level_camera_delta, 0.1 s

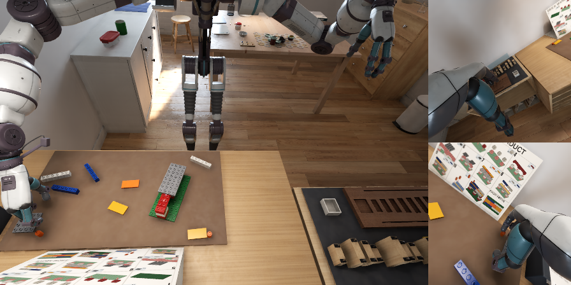R -516 682 289, 6 100 -1, 22 -2 -97, 37, tips 22 19 141, 23 98 143, 9 54 93. L 552 336 721, 0 100 0, -6 0 100, 119, tips 21 13 152, 30 -130 154, 6 -130 154. Base. Camera 748, 4 74 67, 100 -6 0

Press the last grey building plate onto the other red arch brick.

R460510485499513501499t500500500i500500499m500500500 L500500500 B500500500
